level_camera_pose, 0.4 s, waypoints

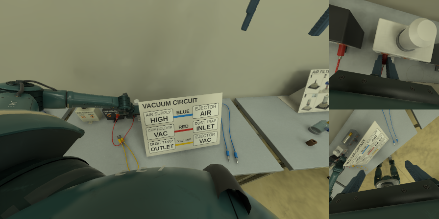R 234 40 278, 0 100 0, 92 0 -40, 110. L -203 543 474, -4 90 42, 100 1 8, 13. Base. Head 24 46. Camera 602, 0 72 70, 100 0 0
R558510319500600500592500460110 L449636369496590542600501508013 B500500500 E500500

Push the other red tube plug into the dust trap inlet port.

L449636368496590543600501508028 B499500500 E500499
